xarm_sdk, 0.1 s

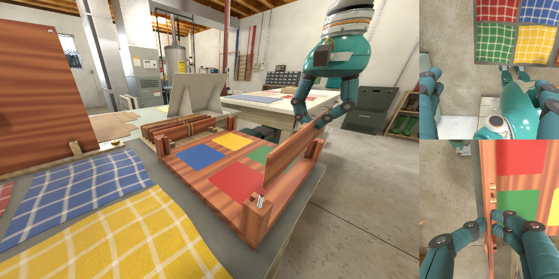R 242 -418 168, 0 0 -100, 100 1 0, 2, tips 0 -10 145, 12 9 146, -12 9 146. L 334 286 525, 0 0 -100, 0 -100 0, 126, tips 0 75 145, 12 -74 147, -12 -74 147. Base. Head -42 25. Camera 176 -62 258, 67 -61 -42, -67 -74 0
right.set_servo_cartesian([241.7, -418.4, 167.8, -180.0, 0.0, 90.5])
right.set_gripper_position(13)
right.move_thumb(0.0, -10.4, 144.5)
right.move_index(11.5, 8.7, 146.4)
right.move_middle(-11.5, 8.5, 146.3)
left.set_servo_cartesian([333.5, 285.9, 525.3, -179.9, 0.1, -0.1])
left.set_gripper_position(850)
left.move_thumb(0.0, 75.1, 145.4)
left.move_index(11.5, -74.1, 146.5)
left.move_middle(-11.5, -74.1, 146.5)
base.move(0.0, 0.0, 0.0)
head.move(-41.9, 24.9)

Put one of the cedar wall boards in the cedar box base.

right.set_servo_cartesian([242.5, -419.0, 165.8, -180.3, -0.3, 90.5])
right.set_gripper_position(0)
right.move_thumb(0.0, 11.0, 132.7)
right.move_index(11.5, -9.2, 137.5)
right.move_middle(-11.5, -9.3, 137.5)
left.set_servo_cartesian([333.5, 285.9, 525.4, -179.9, 0.1, -0.1])
base.move(-0.1, -0.2, 0.0)
